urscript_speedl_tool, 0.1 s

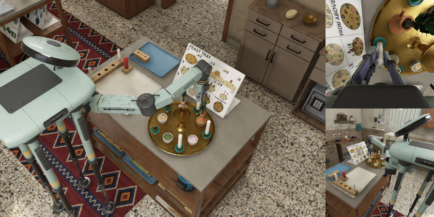R 224 1440 1251, 0 100 0, -65 0 -76, 18. Base. Camera 2377, 0 78 63, 100 -1 0

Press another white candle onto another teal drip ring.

speedl(in_tool([0.000, 0.000, 0.023, 0.00, 0.00, 0.00]), a=5)
rq_move(234)
set_base([0.000, 0.000, 0.00])
